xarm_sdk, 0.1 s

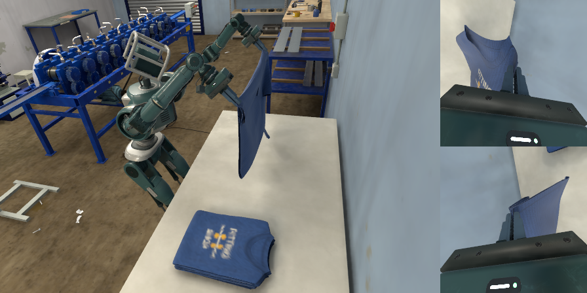R 590 -311 1337, 70 0 -71, -71 1 -70, 4. L 595 314 1334, 70 0 -72, 72 0 70, 4. Base. Camera 823 -1233 1817, -26 77 -58, 96 27 -7
right.set_servo_cartesian([589.7, -310.5, 1337.4, -135.5, 0.4, -90.2])
right.set_gripper_position(28)
left.set_servo_cartesian([595.5, 314.0, 1334.2, 135.9, -0.1, 90.2])
left.set_gripper_position(32)
base.move(0.0, 0.0, 0.0)

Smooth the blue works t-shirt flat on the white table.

right.set_servo_cartesian([589.7, -310.5, 1338.4, -135.3, 0.4, -90.2])
right.set_gripper_position(6)
left.set_servo_cartesian([592.7, 314.0, 1336.3, 135.6, -0.1, 90.2])
left.set_gripper_position(0)
